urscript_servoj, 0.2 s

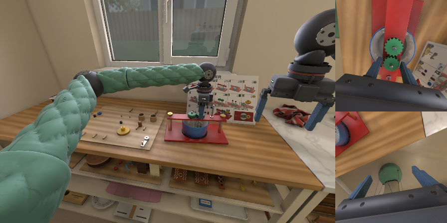R joints 114 49 -85 125 -64 99 -101, 556 -149 261, 0 0 -100, 0 -100 0, 110. L joints 100 37 -90 103 98 -94 -12, 761 96 126, 0 0 -100, 98 20 0, 51. Torso joints 505. Base. Camera 147 33 462, 82 33 -48, 37 -93 0
servoj([1.9850, 0.8491, -1.4892, 2.1878, -1.1238, 1.7239, -1.7570]) # right
rq_move(0) # right
servoj([1.7395, 0.6471, -1.5680, 1.8013, 1.7187, -1.6350, -0.2126]) # left
rq_move(138) # left
set_torso([0.505])
set_base([0.000, 0.000, 0.0000])

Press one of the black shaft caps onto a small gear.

rq_move(124) # left
